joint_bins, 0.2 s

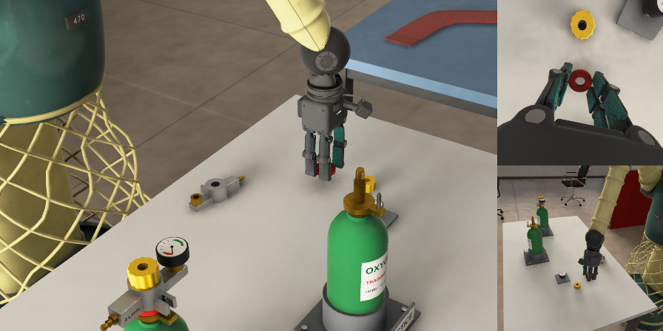R joints 129 -16 18 98 -8 -29 33, 710 65 43, 0 0 -100, -5 -100 0, 38. Torso joints 580. Camera 1220 -978 820, -45 70 -56, 85 52 -5

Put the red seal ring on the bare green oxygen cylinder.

135 130 130 130 129 123 127 63 128
